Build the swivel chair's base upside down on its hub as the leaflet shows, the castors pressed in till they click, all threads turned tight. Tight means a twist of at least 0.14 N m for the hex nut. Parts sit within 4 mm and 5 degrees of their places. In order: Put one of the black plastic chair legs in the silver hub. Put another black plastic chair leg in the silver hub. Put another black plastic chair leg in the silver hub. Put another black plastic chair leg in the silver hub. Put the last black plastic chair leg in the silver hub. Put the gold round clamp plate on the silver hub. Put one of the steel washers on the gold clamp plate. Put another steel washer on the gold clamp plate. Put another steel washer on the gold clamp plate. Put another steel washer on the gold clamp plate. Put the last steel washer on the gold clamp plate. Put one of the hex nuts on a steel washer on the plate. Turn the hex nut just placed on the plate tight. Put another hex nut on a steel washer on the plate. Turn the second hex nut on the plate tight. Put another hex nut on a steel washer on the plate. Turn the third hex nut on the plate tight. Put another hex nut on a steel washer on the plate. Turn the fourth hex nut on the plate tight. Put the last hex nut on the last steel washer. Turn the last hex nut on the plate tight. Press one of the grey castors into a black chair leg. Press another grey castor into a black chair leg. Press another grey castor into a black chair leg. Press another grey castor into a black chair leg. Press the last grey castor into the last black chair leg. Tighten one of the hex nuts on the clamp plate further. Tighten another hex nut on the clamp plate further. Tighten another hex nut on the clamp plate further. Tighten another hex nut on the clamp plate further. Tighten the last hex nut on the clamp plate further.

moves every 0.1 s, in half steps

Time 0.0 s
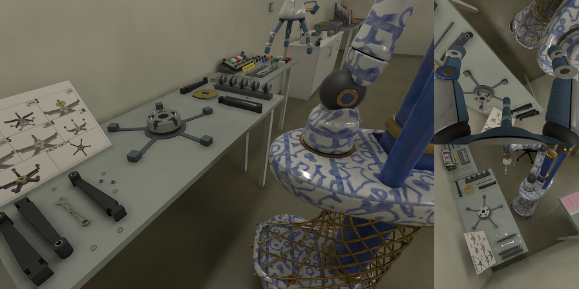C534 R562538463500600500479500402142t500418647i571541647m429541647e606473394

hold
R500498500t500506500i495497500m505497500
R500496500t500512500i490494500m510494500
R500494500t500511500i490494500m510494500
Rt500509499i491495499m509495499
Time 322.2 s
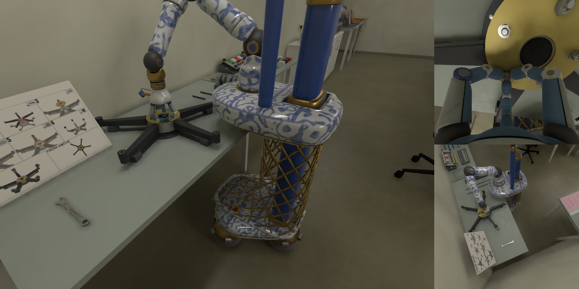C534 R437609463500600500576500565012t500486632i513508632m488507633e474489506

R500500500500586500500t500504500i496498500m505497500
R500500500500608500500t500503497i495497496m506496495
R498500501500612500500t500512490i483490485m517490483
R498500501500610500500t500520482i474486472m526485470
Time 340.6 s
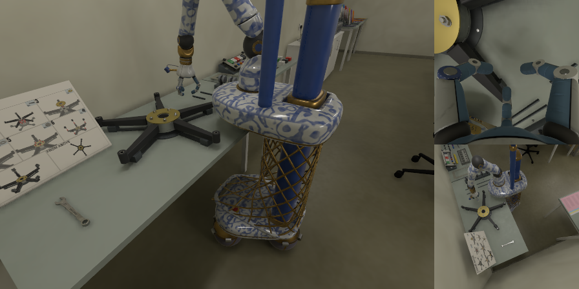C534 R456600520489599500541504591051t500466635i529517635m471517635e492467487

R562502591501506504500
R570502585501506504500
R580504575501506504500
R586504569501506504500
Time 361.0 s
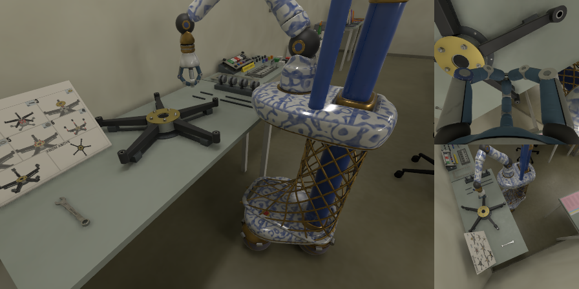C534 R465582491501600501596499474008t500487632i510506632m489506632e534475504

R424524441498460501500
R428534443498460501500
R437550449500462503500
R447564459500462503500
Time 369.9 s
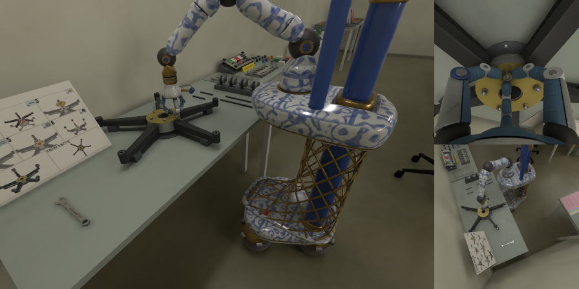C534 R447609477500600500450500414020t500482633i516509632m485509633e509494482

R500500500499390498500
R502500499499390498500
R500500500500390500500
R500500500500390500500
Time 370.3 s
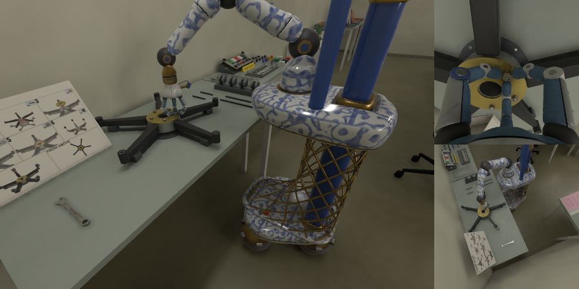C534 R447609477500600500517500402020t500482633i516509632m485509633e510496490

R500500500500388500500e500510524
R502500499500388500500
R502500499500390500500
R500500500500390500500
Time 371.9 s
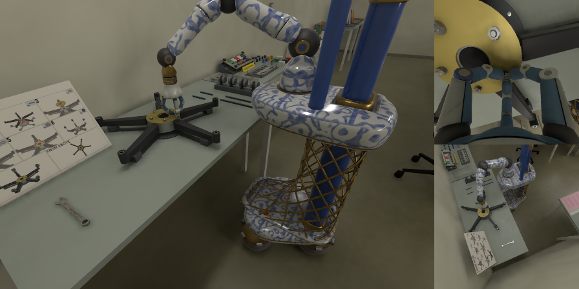C534 R447609477500600500598500480011t500486633i511506633m488507633e510500499

R500500500500608500500t500515489i483491484m518489484
R500498500501610502500t500522482i475486471m526484472
R500498500501610502500t500522481i473486469m527484469
R500498500500610500500
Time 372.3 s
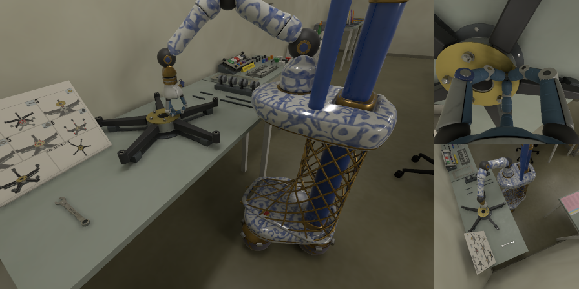C534 R447610477500600500554500416008t500489631i510506631m489507631e510497492

R500498500498610501500
R500496500500610500500i473485469
R500496500500610500500
R500496500500610500500
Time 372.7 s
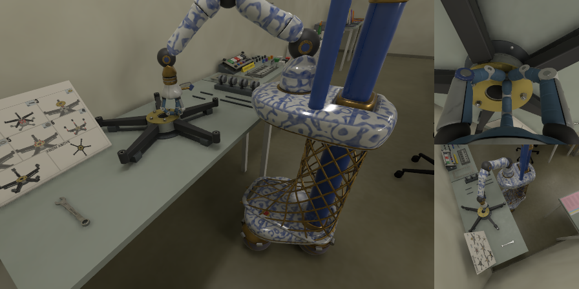C534 R447610477500600500477500403008t500489631i510506632m489507631e509495486

R500496500501610502500
R498496501501610502500
R498496501500610500500
R498496501498610501500
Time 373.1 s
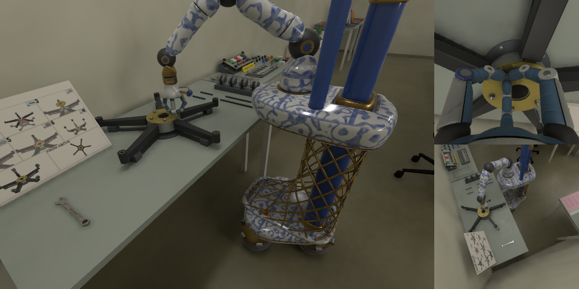C534 R447610477500600500420500440007t500489631i510506632m490507632e509494479

R500496503500610500500
R500496503500610500500
R500496503501610502500
R500496503501610502500
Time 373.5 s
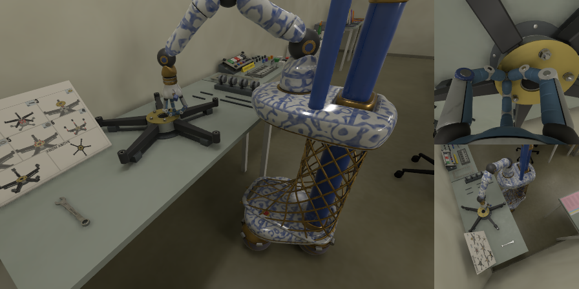C534 R447610477500600500403500526007t500489632i510506632m490507632e509494472

R500496503500610500500
R500496503498610501500e499504461
R500494503501610502500
R500494503501610502500
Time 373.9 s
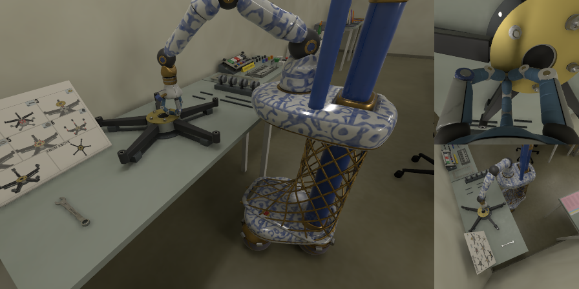C534 R447610477500600500452500587007t500489632i510506632m490506632e509495464

R500494503501610502500m528485468
R500494503500610500500
R500494503500610500500
R501494504501610502500
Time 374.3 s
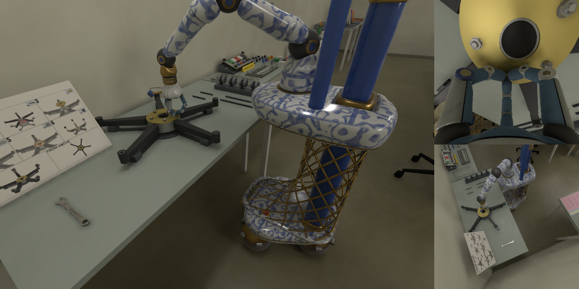C534 R447610477500600500529500596007t500489632i510506632m490507632e509497457

R501494504501610502500
R500494503501610502500
R500494503500610500500
R500494503500610500500
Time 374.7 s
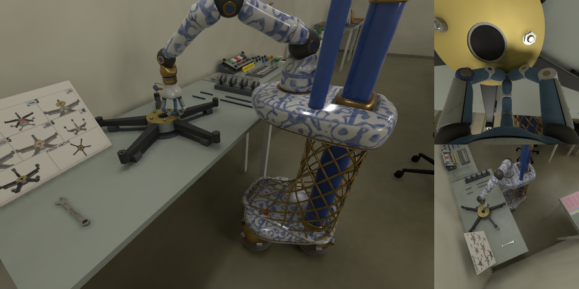C534 R447610477500600500584500554007t500489632i510506632m490507632e509500451

R500494503500610500500
R500494503501610502500
R500492503501602502500t500516486i477488478m523487477
R500492503500568500500t500506496i491495494m509495494
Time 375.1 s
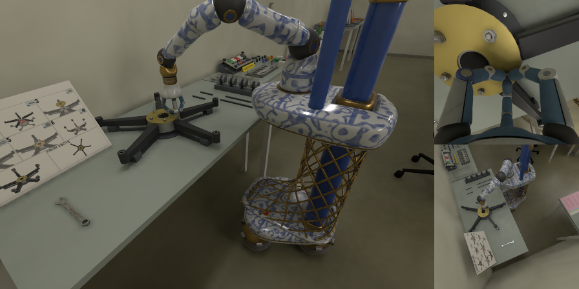C534 R447610477500600500596500473007t500490632i510506633m490507632e509504445

R500494503500524500500t500499500i500499500m500499500
R501496502500466500500t500498500i501500499m499500499
R501498502502416499500t500497500i502500499m498500499e500490514
R501502502502392499500t500496500i503501499m498501499
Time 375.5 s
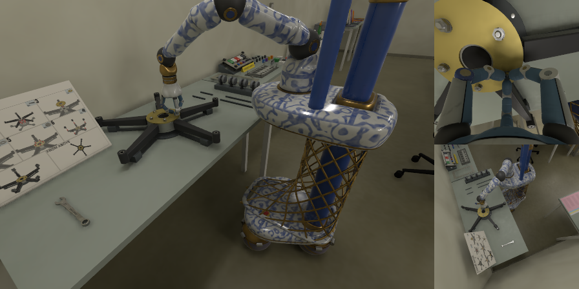C534 R446609477500600500600500506011t500488632i512507632m488508632e509503446

R503502500502388499500t500494501i504502500m496502500
R504500502499390498500m496503500
R501500502499390498500m497502501
R500500500500388500500m499500500
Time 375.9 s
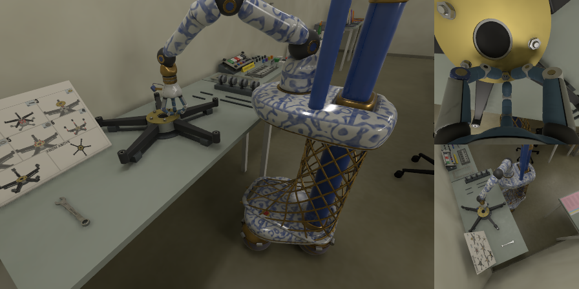C534 R447609477500600500565500576020t500483632i515508632m484510632e509499453

R500500500500390500500
R502500499502390499500
R500498500502390499500
R502500499500390500500
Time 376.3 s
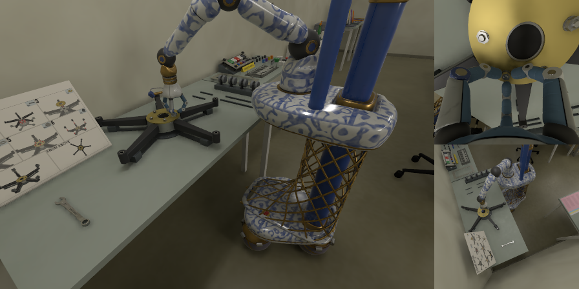C534 R447609477500600501500499600020t500482633i515508632m484509632e509496459

R500500500499390498500e499492530
R501500502499390498500
R500500500500388500500
R500500500500390500500
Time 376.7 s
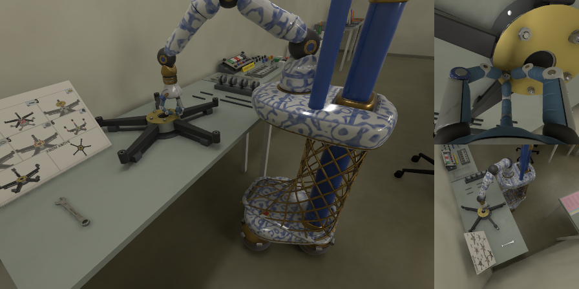C534 R447609477500600500421500562020t500482633i515508632m484509632e509494466

R500498500502390499500
R500498500502390499500
R500500500499390498500
R501500502499390498500
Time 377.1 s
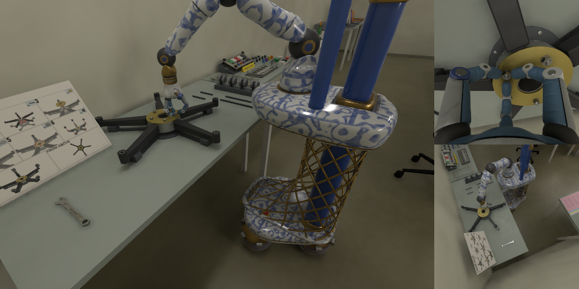C534 R447609477500600500400500496020t500482633i515508632m484509632e509494473

R501500502500390500500
R502500499500390500500
R502500499500390497500
R500500500502390499500
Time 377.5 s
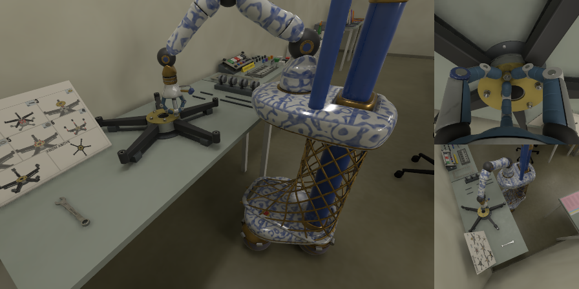C534 R447609477500600500441500419020t500482633i515508632m484509632e509494481

R500500500500388500500e501504526
R502500499500390500500
R500500500499390498500
R500500500499390498500
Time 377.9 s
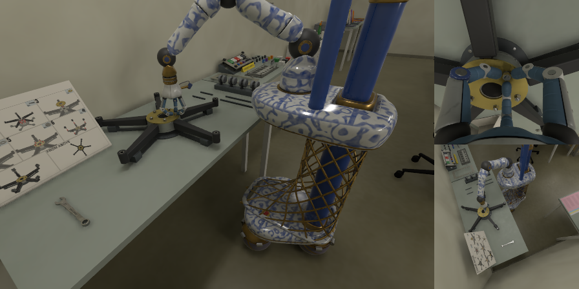C534 R447609477500600500518500402020t500482633i515508632m484509632e510495487

R500500500500388500500
R502500499500390500500
R502500499500390500500
R500500500500390500500
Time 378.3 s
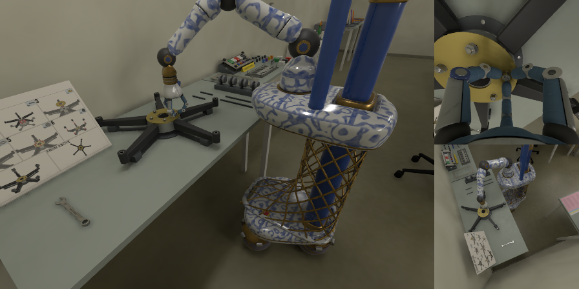C534 R447609477500600500583500445020t500482633i515509632m484509632e510498494

R500500500500390500500
R500500500500390500500
R500500500500398500500
R500500500500434500500
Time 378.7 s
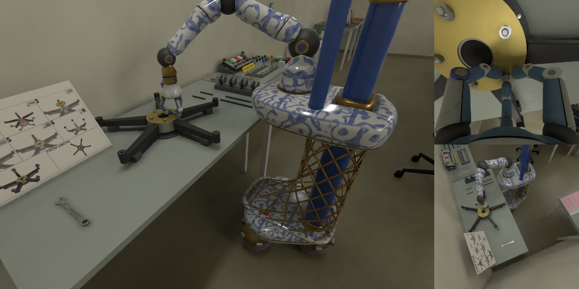C534 R447609477500600500600500510020t500482633i515509632m484509632e510501501

R502500499500474500500
hold
hold
Rt500503500i498499500m502499500
R498500501t500505500i496498500m504498500
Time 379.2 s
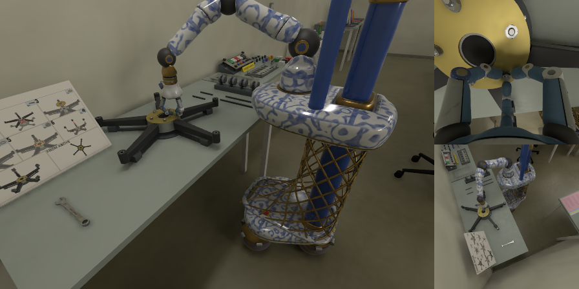C534 R447609477500600500598500521019t500483633i515508632m484509632e510501501

Rt500505500i496498500m504498500
Rt500504500i496498500m504498500
Rt500499500i500500499m504497500
Rt500504497i494496496m506496496
Rt500514489i482490484m517490484
Rt500518486i477487479m521488479
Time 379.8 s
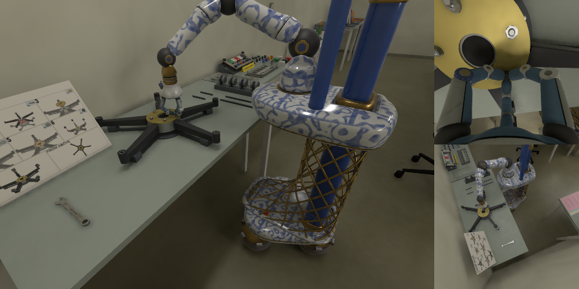C534 R447609477500600500598500521010t500487632i511506632m489506632e510501501

R500500500500508500500t500517487
R501500502500544500500
R501500502500584500500
R501500502500606500500t500517486i477486478m522487478
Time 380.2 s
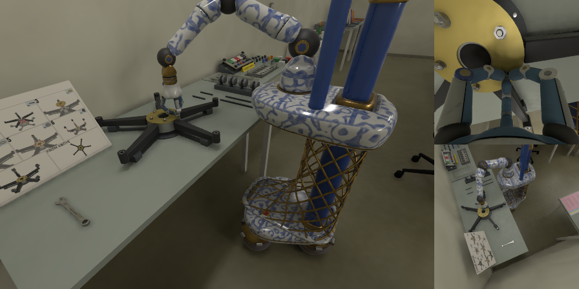C534 R447609477500600500600500490009t500488632i511507632m489506632e510500499

R500500500500610500500t500519484i475485474m525486474
R500500500500610500500t500521481i473484470m527485470
R500500500500610500500t500522480i472483468m528485468
R500500500500610500500
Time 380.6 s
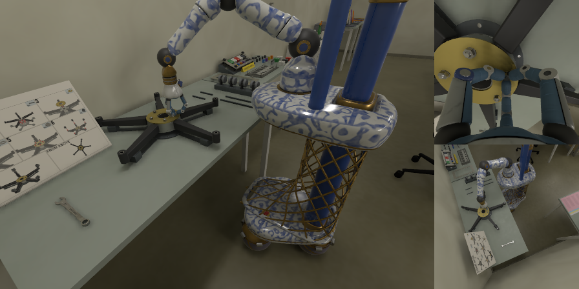C534 R447610477500600500562500422009t500488632i511507632m488506632e510497493

R500498500501612502500
R500498500501610502500
R498498501500610500500
R498498501500610500500
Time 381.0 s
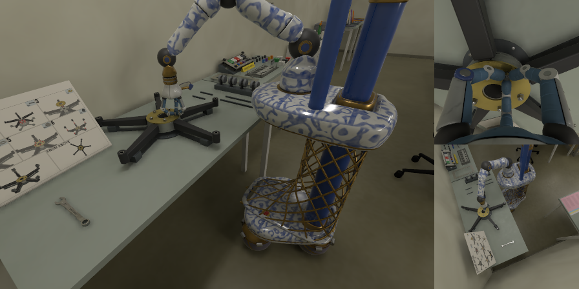C534 R447610477500600500487500401009t500488632i511507632m488506632e509495486

R498498501500610500500
R498498501501610502500
R500498503501610502500
R500498503500610503500e499496461
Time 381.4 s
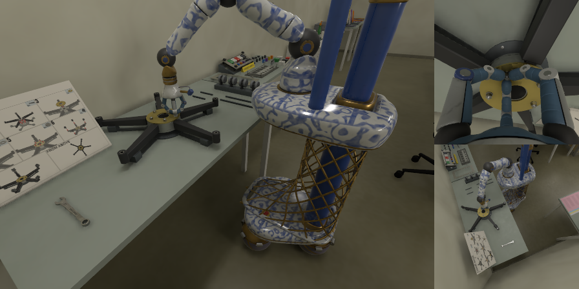C534 R447610477500600500426500433009t500488632i511507632m489506632e509494479

R500498503500610503500
R500498503500610500500
R498496504500610500500
R498496504500610500500
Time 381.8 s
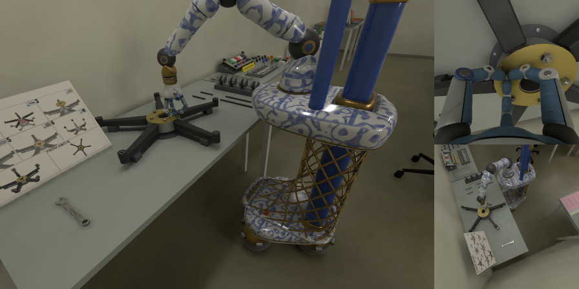C534 R447610477500600500401500516009t500488632i511506632m489507632e509494471

R500496503501610502500
R498498501501610502500
R498498501501610502500
R497498502500610500500
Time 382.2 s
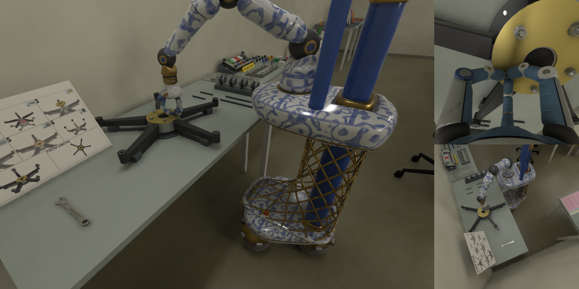C534 R447610477500600500443500582008t500488632i513502632m492508631e509495464

R497498502500610500500t500522480i470488467m523482470
R497498502500608500500
R497498502501610502500
R497496502501610502500
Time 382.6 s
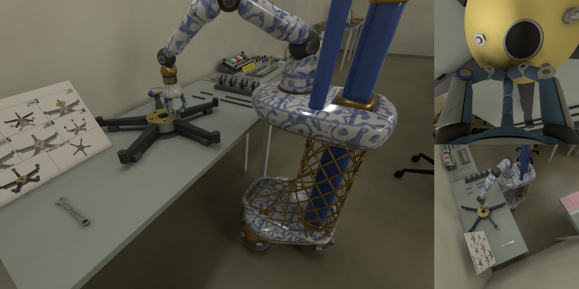C534 R447610477500600500519500598008t500488632i512503633m492508632e509497458

R498496504501610502500
R498496504500610500500i470489466m523481469
R498496504500610500500
R498498504500610500500e500520466
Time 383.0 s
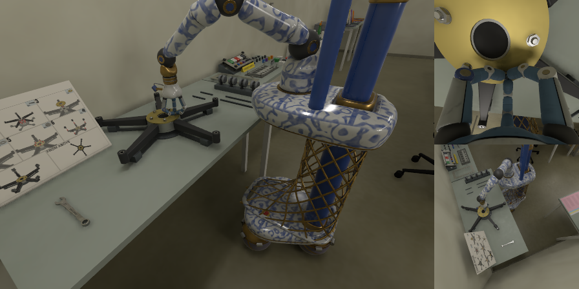C534 R447610477500600500578500563008t500488632i512503632m491508632e509500451

R498496504501610502500
R498496504501608502500
R498496504500604500500t500517486i475491476m520483477
R498496504500570500500t500506496i490496494m508493494
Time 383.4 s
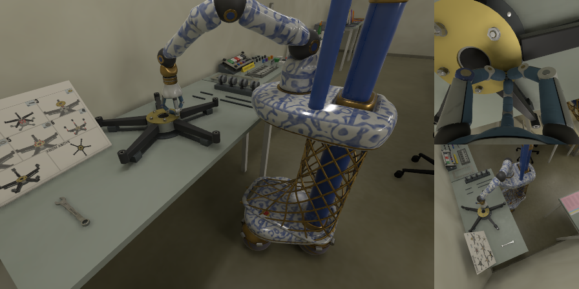C534 R447610477500600500598500480008t500489632i511504633m491509632e509504445

R498496504500524500500t500499500i500499500m500499500
R498498504500464500500t500498500i501500500m499500500
R500500503502416499500t500497500i502500499m499501499
R501502502502392499500t500496500i503501499m498501499
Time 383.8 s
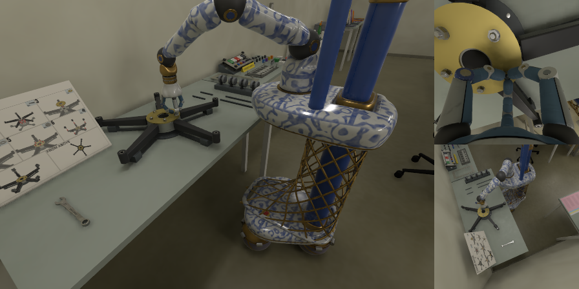C534 R446609477500600500600500495011t500487632i512504633m489509633e509503446

R501502502502388499500t500494500i505503500m497502499
R501500502499388498500t500496500i503504500m496501499e499486526
R501500502499388498500m497499500
R502500499502390499500i500502500
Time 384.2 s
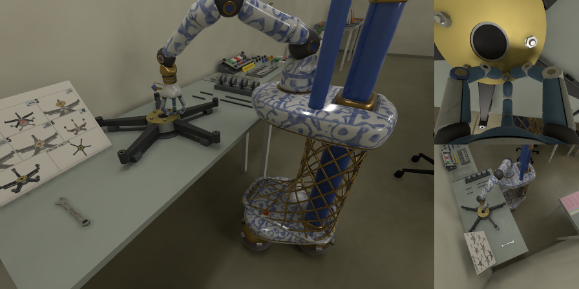C534 R447610477500600500572500569019t500482632i516507632m485510632e509500452

R502500499500390500500
R500500500500390500500i500501500
R501500502500390500500
R500498500500390500500
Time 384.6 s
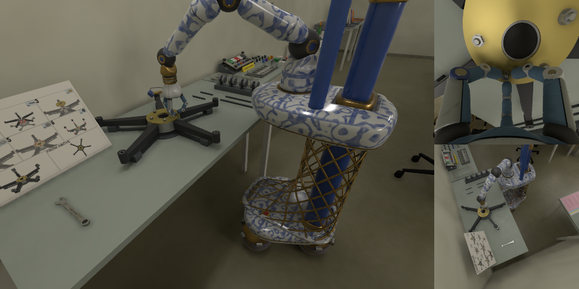C534 R447610477500600500500500600019t500482632i516508632m485509632e509496459

R502500499502390499500
R500500500502390499500
R500500500499388498500
R500500500499390498500
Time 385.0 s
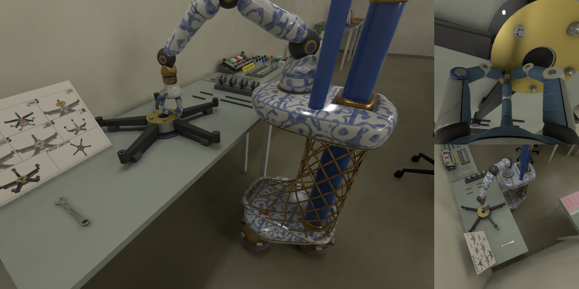C534 R447610477500600500428500569020t500482632i516509632m485509632e509494466

R501500502500390500500
R500500500500390500500
R500498500500390497500
R500498500502390499500
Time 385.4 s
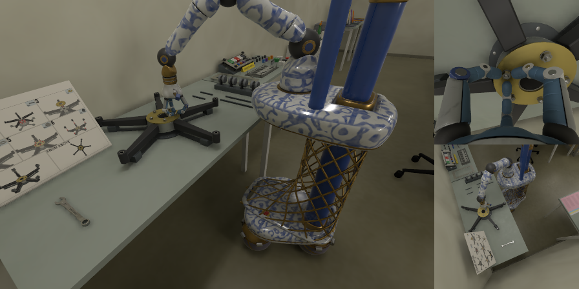C534 R447610477500600500400500506020t500482632i516509632m485509632e509494473

R502500499500390500500
R502500499499390498500
R500500500500390497500e500504527
R500500500500390500500
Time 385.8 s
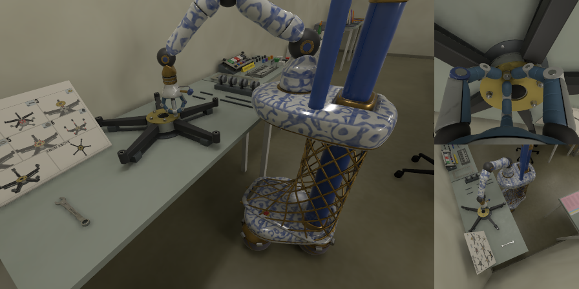C534 R447609477500600500433500425020t500482632i516509632m485509632e509494480

R502500499500390500500
R501500502500390500500
R500500500500390500500
R500500500499390498500
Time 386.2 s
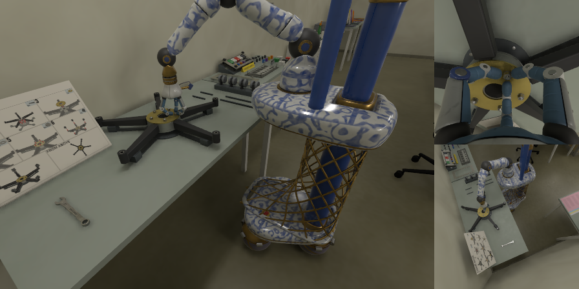C534 R446609477500600500508500400020t500482632i516509632m485509632e509495487

R503500500502390499500
R500500500500390500500
R502500499500390500500
R500500500500390500500
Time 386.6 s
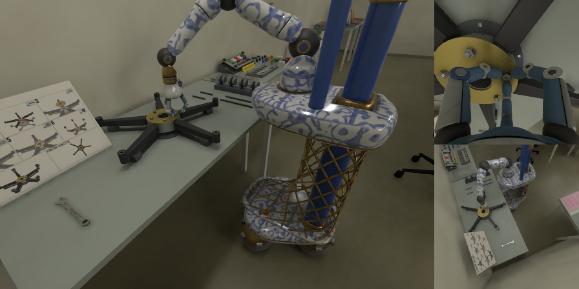C534 R447609477500600500577500436020t500482632i516509632m485509632e510498495

R500500500500388500500
R500500500502390499500
R500500500500398500500
R500500500499434498500
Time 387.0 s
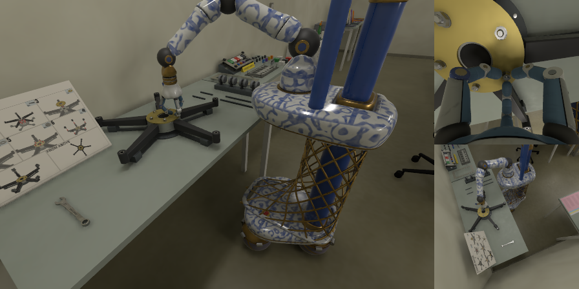C534 R446609477500600500600500510020t500482632i516509632m485509632e510501501

hold
R500500500500496500500
hold
Rt500502500i498499500m502498500
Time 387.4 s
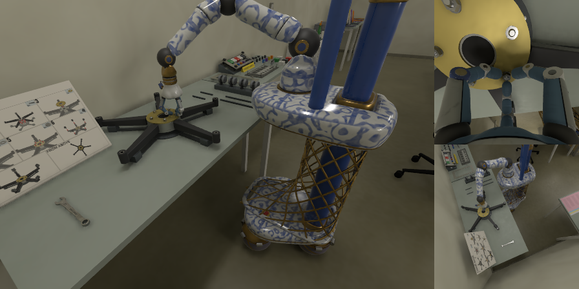C534 R447609477500600500598500521020t500482632i516509632m485509632e510502502

Rt500505500i496498500m504497500
R502500499i496498500
Rt500504500i496498500m504498500
Rt500499500i496498500m500500501
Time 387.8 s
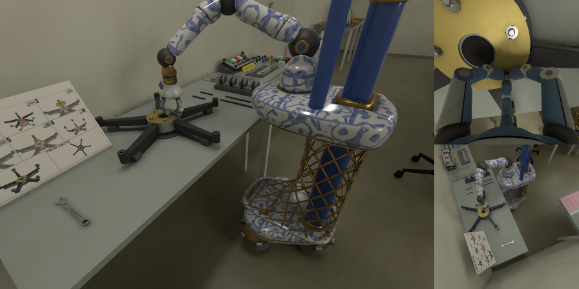C534 R447610477500600500598500521012t500486632i512507633m488507632e510502502

Rt500503498i494497496m506497496
Rt500513490i483490484m518490484
Rt500517487i479488479m522487479
R500500500500508500500t500516488i480489481m520488481
R500500500500544500500i479488480m521487480
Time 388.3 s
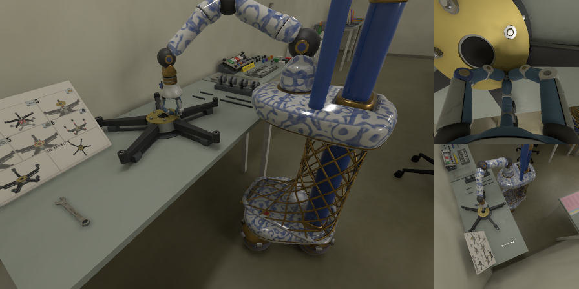C534 R447610477500600500599500515009t500487632i511506632m489507632e510502502

R500500500500586500500t500516487m521487479
R500500500500608500500t500517487i478488479m522487479
R500500500501610502500i478487478m522486478
R500500500501610502500t500518486i477487477m523486477
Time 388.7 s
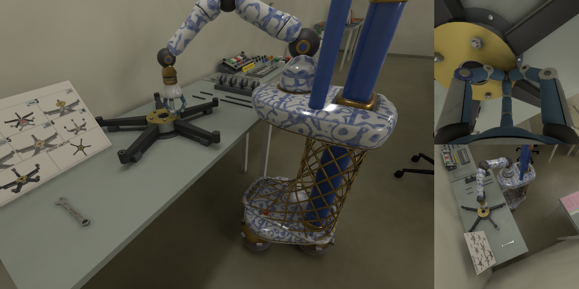C534 R447610477500600500582500443009t500487632i511506632m489507632e510498496

R500500500500612500500i477486476m523485476
R498500501500612500500t500518485
R498500501500610500500t500519485i476486475m524485475e499488461
R500498503500610500500
